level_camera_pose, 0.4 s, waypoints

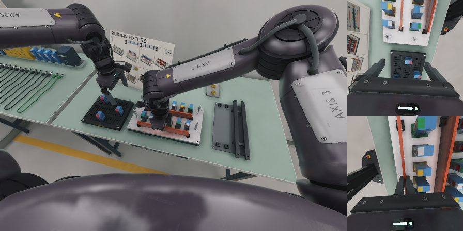R -52 529 274, 0 100 0, 23 0 97, 5. L -250 425 400, 1 100 0, -23 0 -97, 110. Base. Camera 603, 0 84 54, 100 0 0
R487632318500600500523500597005 L437606350501600500477500403110 B500500500

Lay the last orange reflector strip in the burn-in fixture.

R487633318500600500523500597000
